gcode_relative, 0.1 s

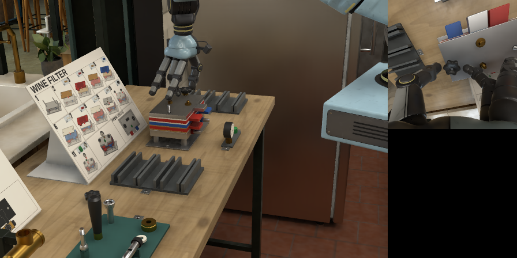R 780 -104 137, 0 0 -100, 3 100 0, 50, tips 0 -38 176, 30 119 162, 0 36 178, -30 125 157. Camera -209 1205 684, 54 -74 -39, -81 -58 -2

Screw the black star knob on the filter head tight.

G91 G1 X0.0 Y0.0 Z0.0 A0.0 B0.0 C0.0 S48.1
M100 (thumb) 0.0 2.2 0.1
M100 (middle) 0.0 -1.9 0.0
